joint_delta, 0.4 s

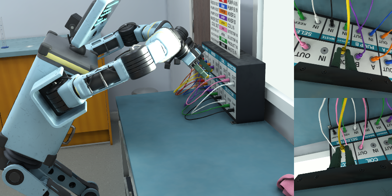R joints 148 29 -100 95 -104 74 -112, 646 -122 1066, 65 0 -76, -1 100 -1, 13. L joints 143 14 -102 72 -103 69 -118, 716 65 1038, 64 1 -77, 0 100 1, 13. Torso joints 341. Base. Camera 216 -1773 1540, 11 94 -32, 99 -13 -6

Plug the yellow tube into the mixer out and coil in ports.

R500500500499500500499487 L484476503432505485458487 B500500500
